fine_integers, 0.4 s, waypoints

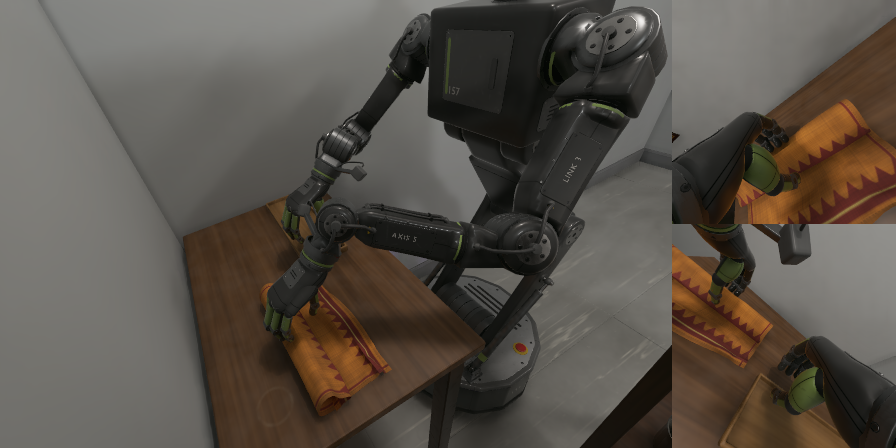R 501 -81 86, 14 1 -99, 99 10 14, 28, tips 15 25 124, 21 68 125, 4 68 125, -13 69 121, -27 71 109. L 613 108 59, 5 1 -100, -100 -4 -5, 49, tips 15 -13 124, 21 -77 125, 5 -76 125, -12 -75 122, -27 -73 109. Base. Camera 652 504 549, -29 -75 -60, -88 45 -14
50139,-8099,8610,20447,22541,1582,2783,1512,2506,12394,2108,6786,12504,375,6794,12463,-1260,6920,12117,-2720,7120,10932,61299,10842,5914,-22357,21554,-440,4853,1524,-1295,12420,2144,-7650,12544,453,-7645,12504,-1197,-7481,12195,-2734,-7331,10936,0,0,0

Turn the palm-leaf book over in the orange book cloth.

50159,-8134,8645,20278,22647,1679,2775,1526,2500,12396,2105,6792,12502,377,6800,12460,-1257,6925,12114,-2713,7138,10932,60993,10857,5974,-22433,21631,-273,4823,1504,-1310,12401,2069,-7621,12612,456,-7636,12505,-1193,-7465,12192,-2728,-7317,10935,1,-30,0
